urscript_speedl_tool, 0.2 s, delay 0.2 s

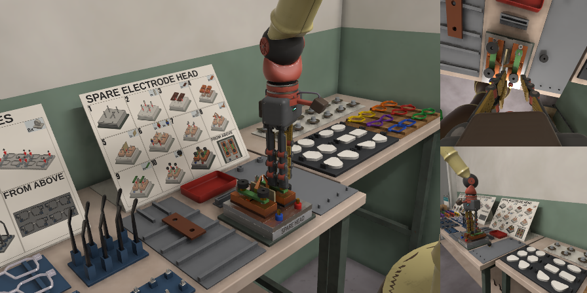R 114 415 831, 1 100 -1, 54 0 84, 34. Base. Camera 1342, -2 38 92, 100 5 0

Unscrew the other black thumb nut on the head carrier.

speedl(in_tool([0.000, 0.000, 0.000, 0.00, 0.00, 0.00]), a=5)
rq_move(189)
set_base([0.000, 0.000, 0.00])
